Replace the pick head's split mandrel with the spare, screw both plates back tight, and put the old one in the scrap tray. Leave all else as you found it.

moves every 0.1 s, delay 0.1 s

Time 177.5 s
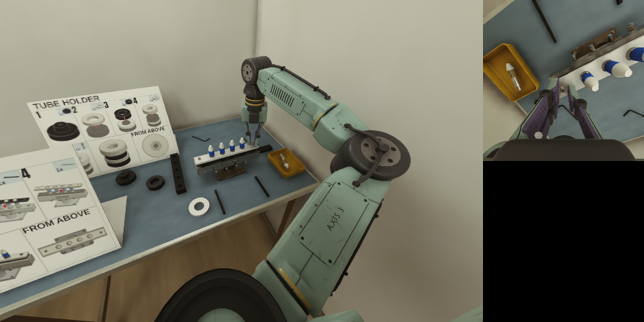C543 R514589382500600500400500508015e562549308 E484543

R500500500500512500500
R500500500500531500500e499493498
R500500501500549500500
R500500501500558500500e497487497
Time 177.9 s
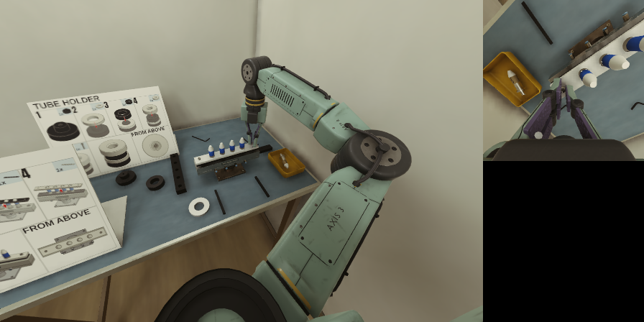C543 R515589382500600500404500530006e562548307 E484543

R501500501500561500500
R501500501500561500500e497485495
R501500500500562500500
R501500500500560500500
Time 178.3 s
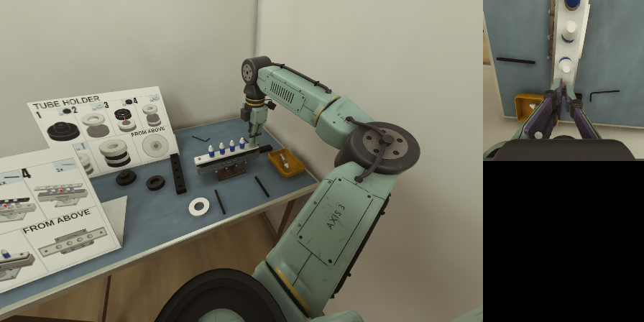C543 R515589382500600500460500592004e561543306 E484543

R501500500501562500500e500498499
R501500500500561500500
R501500499500560500500e501502500
R501500499500561500500
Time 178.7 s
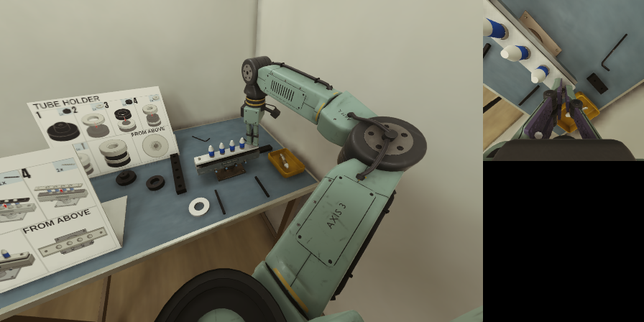C543 R515589382500600500545500589004e560541305 E484543

R501500499501561500500e502503500
R501500499501562500500
R500500499500560500500
R500500499500560500500e501501500
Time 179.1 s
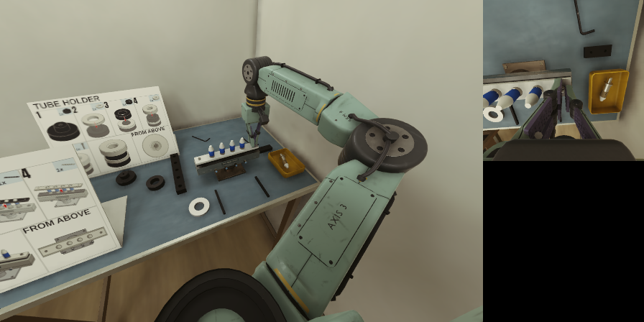C543 R515589382500600501598500521004e561541305 E484543

R500500499500561500500
R500500499500561500500e501501499
R500500499500562500500
R499500499500561500500e500501500
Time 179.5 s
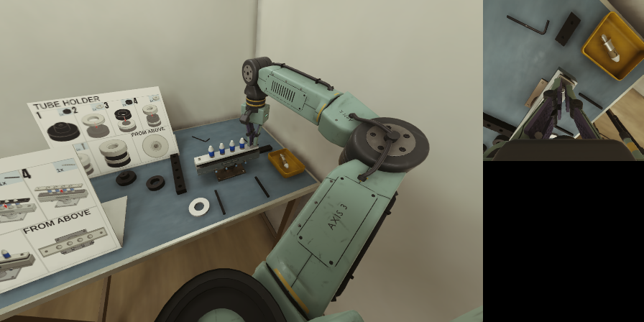C543 R515589382500600500579500439004e561541305 E484543

R499500499500560500500e501503501
R499500499500560500500
R499500500500560500500
R499500500500562500500e499498499
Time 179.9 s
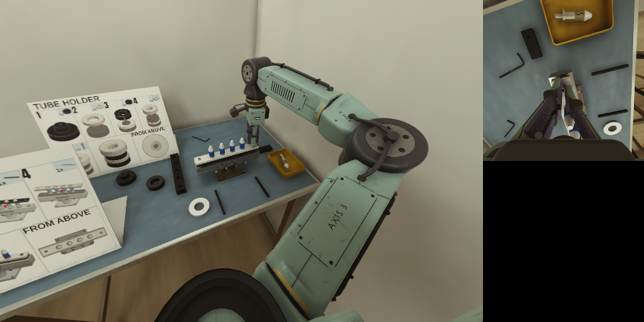C543 R515589381500600500504500400004e561541305 E484543

R499500500501557500500
R500500500500536500500
R500500500500515500500
hold
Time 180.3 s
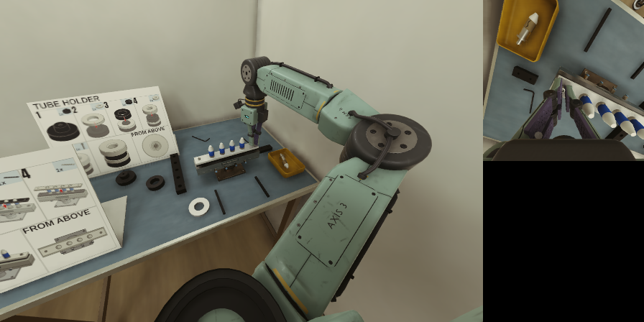C543 R515589382501600500435501424004e560539304 E484543

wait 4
R500501500
hold
hold
R500501499500495500510
R500501499500487500509
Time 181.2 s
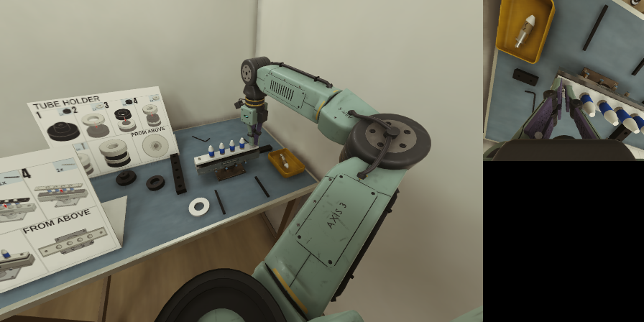C543 R515589382501600500433501426004e560539304 E484543

R501501500500469500500e503508501
R502502501500451500500
R501500500500441500500e504513504
R500500500500439500500
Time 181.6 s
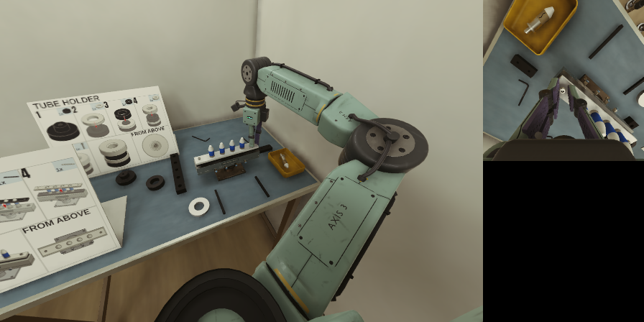C543 R515589381500600501468501405015e561542305 E484543

R500500500500439500500e502512504
R501501500499439500500
R501500501500439499500e501510504
R501500501500440499500
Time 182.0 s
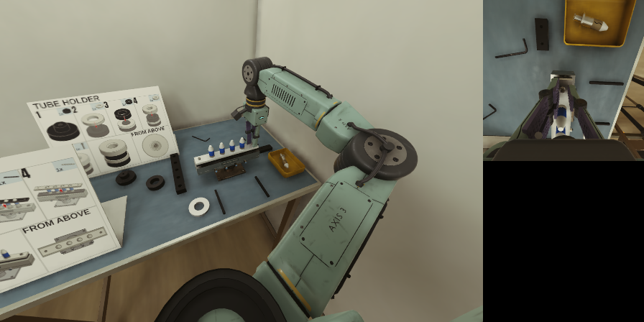C543 R515589381500600500553500415015e563548307 E484543

R501500500500440500500e500509504
R500500501499439500500e499499500
R500500501500439500500e499495499
R499499501500439500500
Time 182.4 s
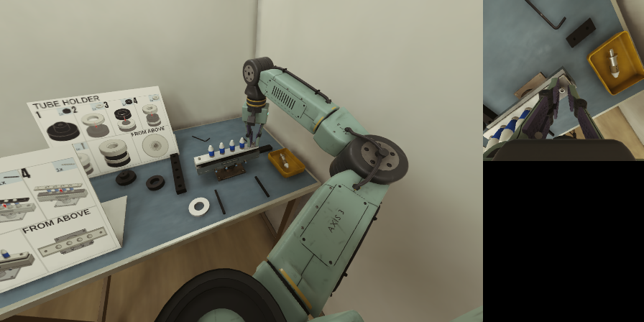C543 R515589382500600500599500486015e563551308 E484543

R500501501500440499500e499502502
R499501501500438499500e499495499
R499500500500440500500e499498500
R499499500500438500500
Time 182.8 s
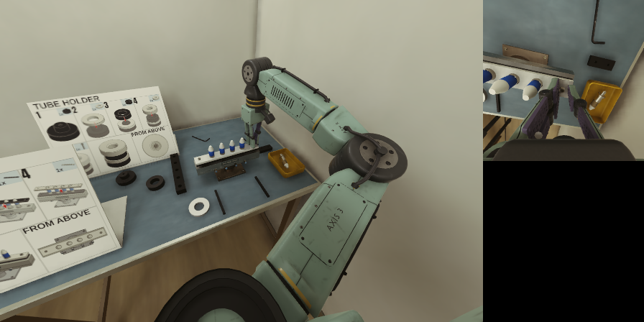C543 R515590382501600500574499567015e562550308 E484543

R499500501500439500500e500500500
R499500501500440500500e499494499
R500499500500439500500e500499500
R499500499500438500500e500503501
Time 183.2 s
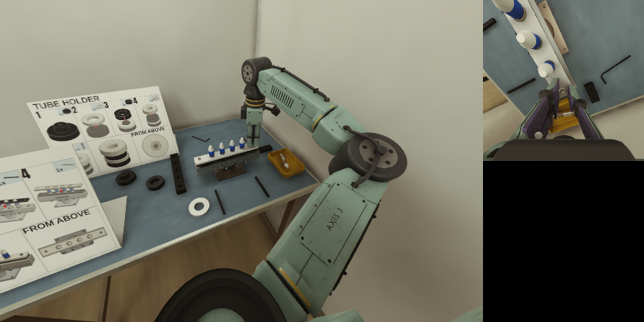C543 R515589382500600500495500600015e562550308 E484543

R499501499500440500500e500497499
R499500499500439499500e500498499
R500499499500439500500
R499500500500443500500e501504500
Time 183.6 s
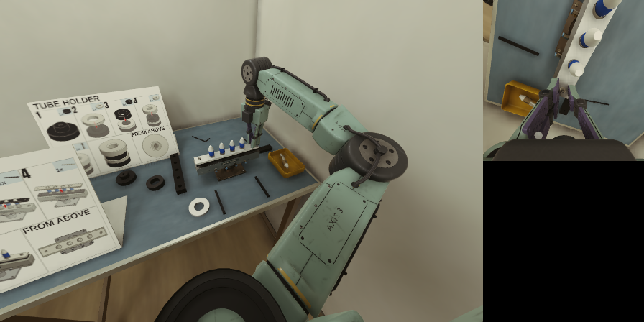C543 R515589382500600500420500560015e562550308 E484543

R500501500500463500500
hold
R500500500500498500500
hold
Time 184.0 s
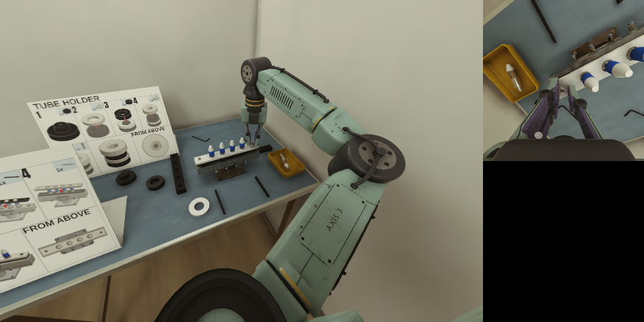C543 R514589382500600500400500509015e562551309 E484543

R500500500500501500485
R500499500500505500500e500496498
R500499501500512500500e499493498
R500499501500530500500
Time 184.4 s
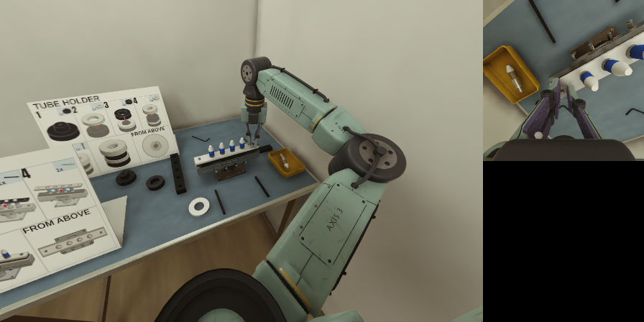C543 R514589382500600500401500514008e562551308 E484543

R500500501500548500500e499493498
R500500501500558500500e499489496
R501500501500560500500
R501500501501561500500e498487495
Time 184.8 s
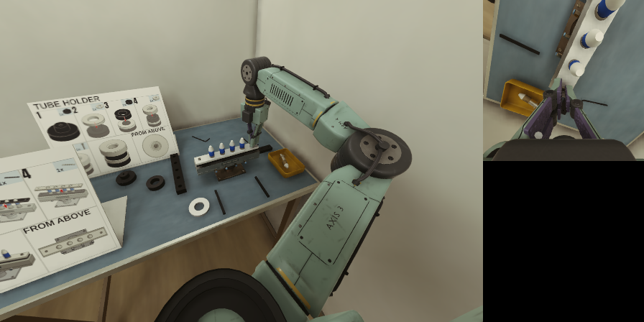C543 R515589382500600500432500574005e562548308 E484543

R501500501501561500500
R501500501501560500500e498486494
R501500500500560500500
R501500500500562500500e500495497
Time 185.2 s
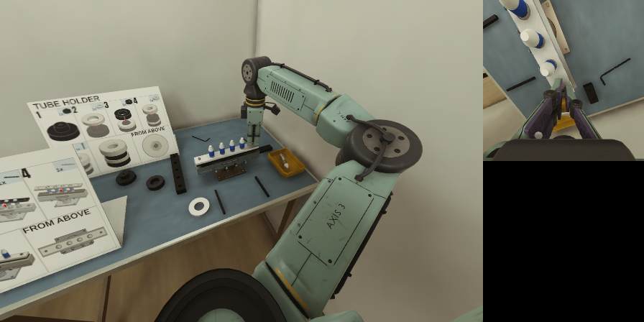C543 R515589382500600500514500599004e561543306 E484543

R501500500501560500500
R501500500501561500500e501499498
R501500500500561500500e501501499
R501500499500560500500
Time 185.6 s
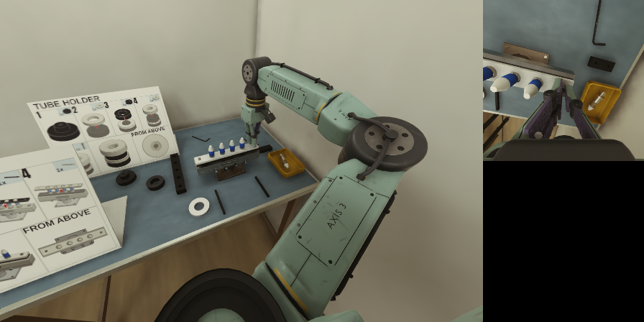C543 R515589382500600500585500552004e561541305 E484543

R500500499501560500500e502501499
R500500499501561500500
R500500499500561500500e501502500
R500500499500560500500
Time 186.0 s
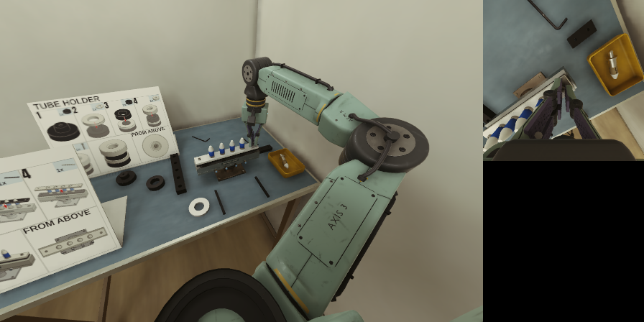C543 R515589382500600501595500468004e561541305 E484543

R500500500500560500500
R500500500500560500500e501502500
R499500500500560500500
R499500500500560500500e501504501
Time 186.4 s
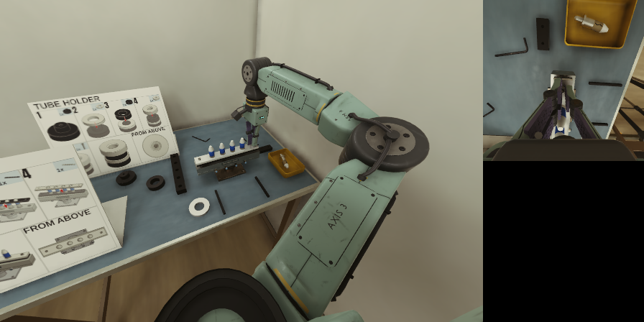C543 R515589382500600500536500407004e561541305 E484543

R499500500501560500500
R499500500501562500500
R499500501501558500500
R500500501500536500500
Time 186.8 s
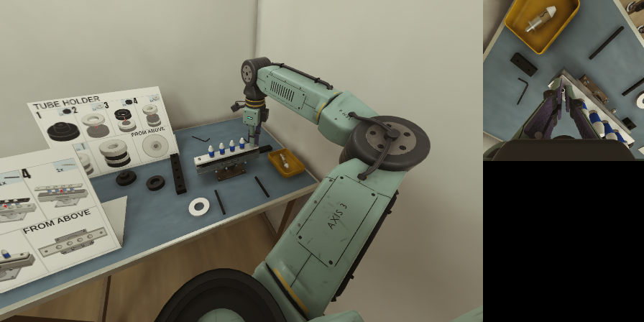C543 R515589382500600500452501412004e561540305 E484543

hold
R500500500500502500500
hold
hold
R500500500500495500510
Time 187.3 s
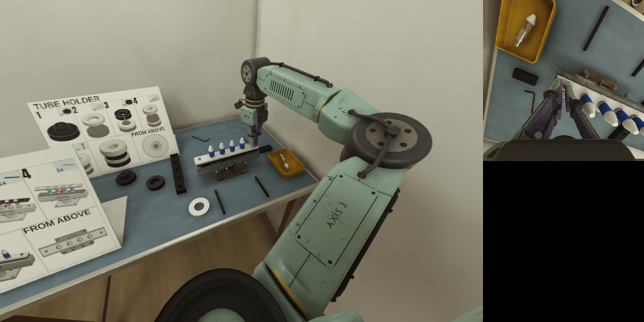C543 R515589382500600500434500425004e560539304 E484543

R500500500500488500509
R501501500500469500500e502506501
R501501500500451500500
R501500500500441500500e504514504
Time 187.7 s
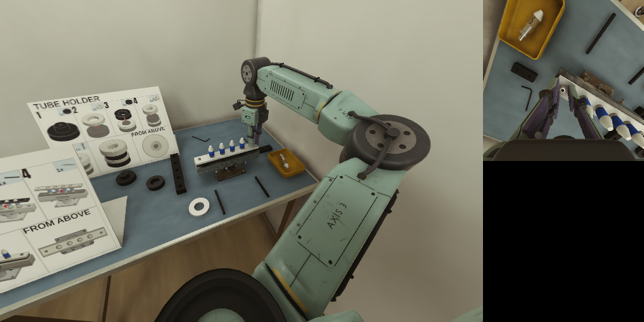C543 R515589382500600500451500413015e561540305 E484543

R500500500500439500500
R501500500500440500500e503512504
R501500500500439500500
R501500501500440499500e501511504
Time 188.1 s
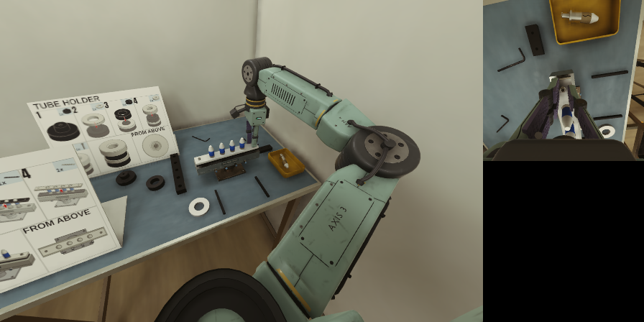C543 R515590382500600501535501406015e562546306 E484543

R501501501500440499500
R500500501499439500500e500510504
R500500501499439500500e499504503
R500500501500439499500e499495499
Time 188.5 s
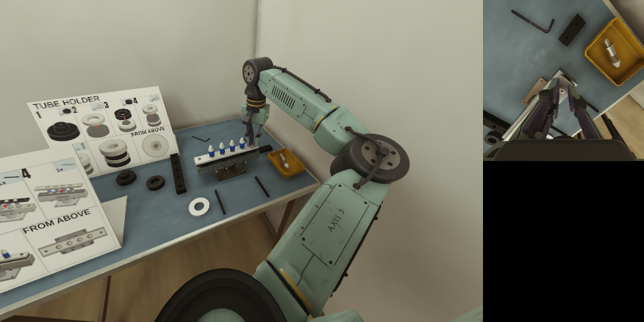C543 R515589382500600500594500466015e563551308 E484543

R500500501500440499500e499498500
R499500501500440500500
R499500501500438500500e499501501
R499501501500439500500e499494498
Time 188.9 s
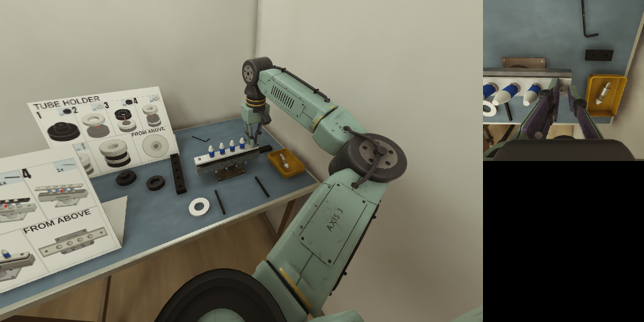C543 R515589382500600500586500552015e562552309 E484543

R500499500500439500500
R499500500500440500500e500504502
R499501500500439500500e499494499
R499500500500440499500
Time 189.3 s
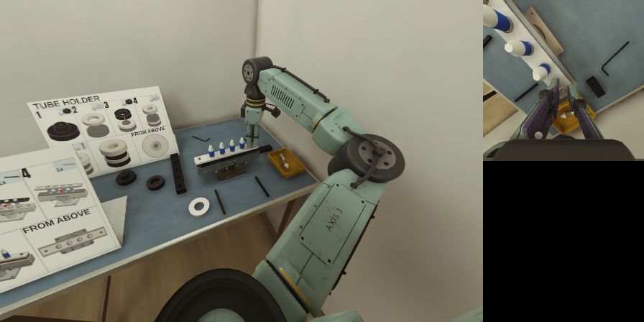C543 R515589383500600500514500599015e562551309 E484543

R499499499500439500500e500504502
R499500500500439500500e500502501
R500500499500439500500e500495498
R499500499500439500500e500498499
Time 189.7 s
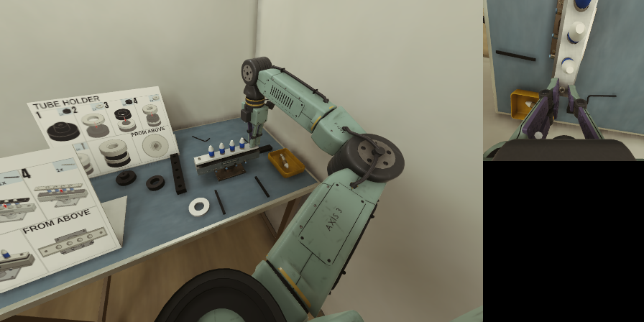C543 R515589382500600500433500575015e562551309 E484543

R499500499500444500500
R500500500500463500500
R500500500500485500500
hold
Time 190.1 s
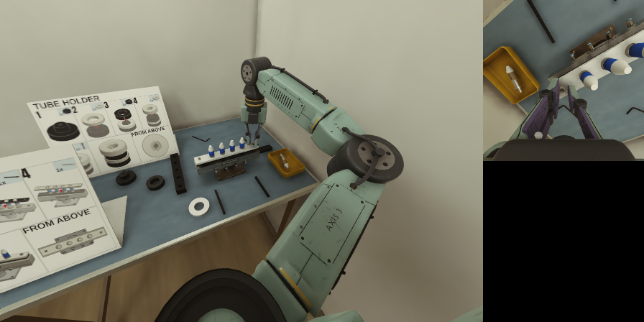C543 R514589382500600500400500510015e562552309 E484543

hold
R501501500500505500485
R501500500500512500500e500497499
R501500500500531500500e500492497
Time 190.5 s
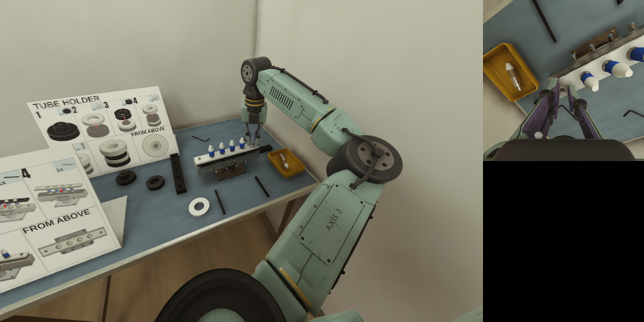C543 R514589382500600500400500510014e562552309 E484543

R500500500500549500500
R500500501500558500500e499489496
R501500501500561500500
R501501501500560500500e499488495
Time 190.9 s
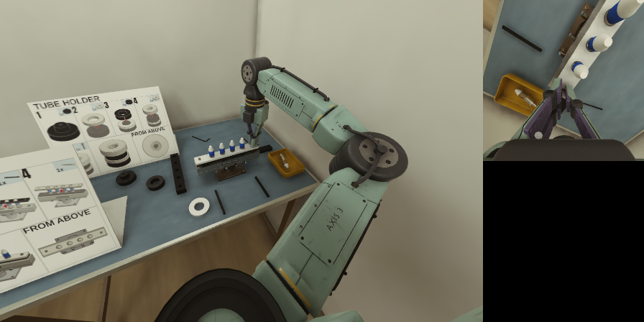C543 R515589382500600500424500566005e562549308 E484543

R501501500500560500500
R501501500500560500500e498487495
R501501500500561500500
R501501500500562500500e498485493
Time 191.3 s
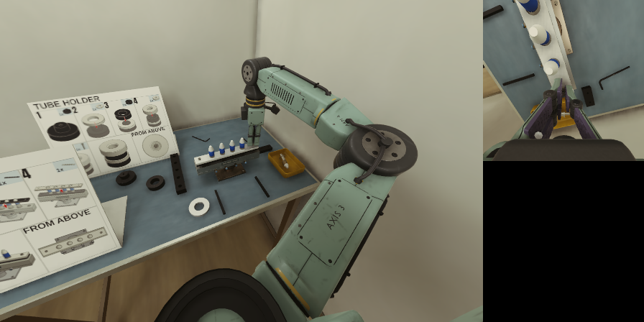C543 R515589382500600500501500600004e561544306 E484543

R501501499501562500500e500495498
R501501499500561500500
R501501499500562500500
R501501499500561500500e501500499
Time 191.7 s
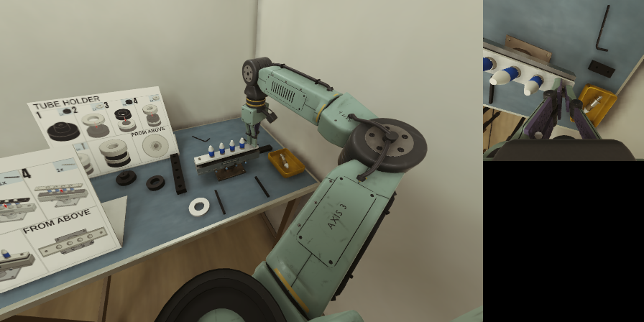C543 R515589382500600500578500563004e561541305 E484543

R501501499500560500500
R500501499500562500500e502504500
R500501499500561500500
R500501499500560500500e500500500
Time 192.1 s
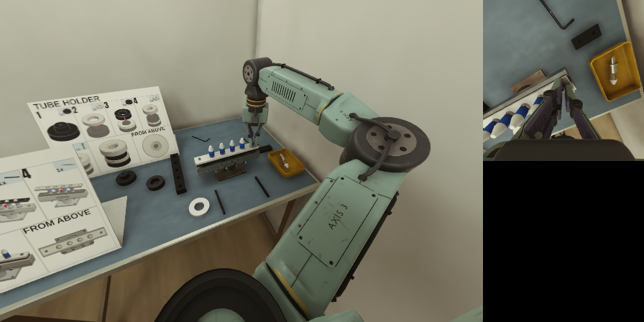C543 R515590382500600501598500478004e561541305 E484543

R500501499500560500500e500501501
R500501499500561500500
R499501499500561500500e501503501
R499501500500561500500
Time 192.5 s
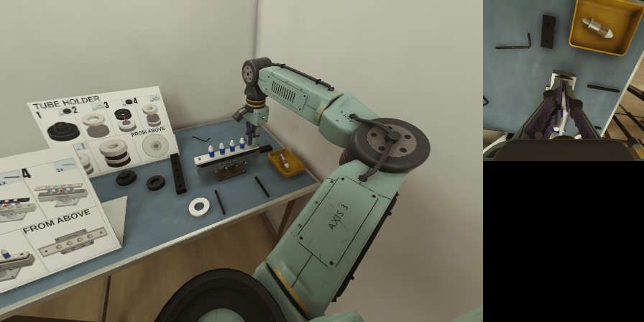C543 R515590382500600501546501411004e561541304 E484543

R499501500500561500500
R499501500500561500500e495487496
R500501500500557501500e498495499
R500501500500536501500e502504501
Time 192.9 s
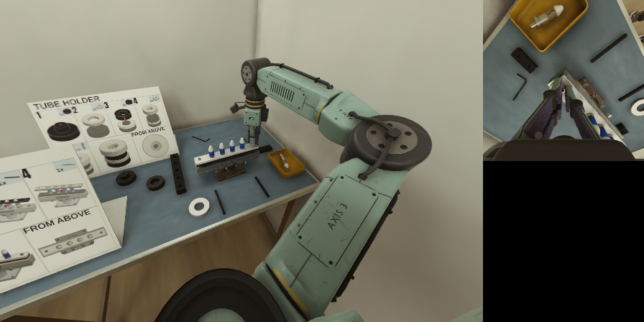C543 R515590382501600501461501408004e560538304 E484543

R500501500500514500500
hold
hold
R500501500500495500510
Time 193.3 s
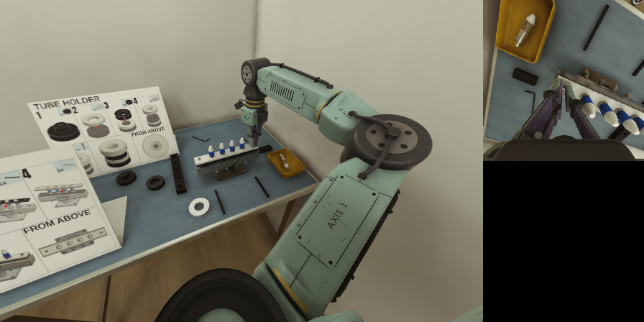C543 R515590382500600501434501425004e561539304 E484543

R500501500500487500509
R501501500500469500500
R501501500499450500500e503513504
R501500500499440500500
